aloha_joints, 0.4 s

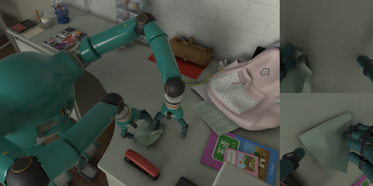R joints 139 35 -84 102 92 -61 30, 453 162 74, 16 39 -91, 31 85 42, 68, tips 0 -43 145, 12 42 147, -12 42 147. L joints -27 141 54 96 -63 64 46, 541 264 20, 6 -6 -100, 99 12 5, 101, tips 0 59 146, 12 -61 146, -12 -58 146. Torso joints 270. Camera 754 -259 829, -40 56 -73, 82 57 -1
[-0.475, 2.459, 0.940, 1.675, -1.104, 1.111, 0.804, 0.80, 0.000, 0.059, 0.146, 0.012, -0.061, 0.146, -0.012, -0.058, 0.146, 2.422, 0.603, -1.471, 1.779, 1.609, -1.066, 0.528, 0.54, 0.000, -0.043, 0.145, 0.012, 0.042, 0.147, -0.012, 0.042, 0.147, 0.270]

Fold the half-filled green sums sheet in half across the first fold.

[-0.475, 2.451, 0.924, 1.701, -1.140, 1.071, 0.826, 0.67, 0.000, 0.058, 0.146, 0.012, -0.049, 0.149, -0.012, -0.054, 0.147, 2.307, 0.715, -1.531, 1.960, 1.163, -0.839, 0.879, 0.55, 0.000, -0.043, 0.145, 0.012, 0.043, 0.147, -0.012, 0.043, 0.147, 0.269]
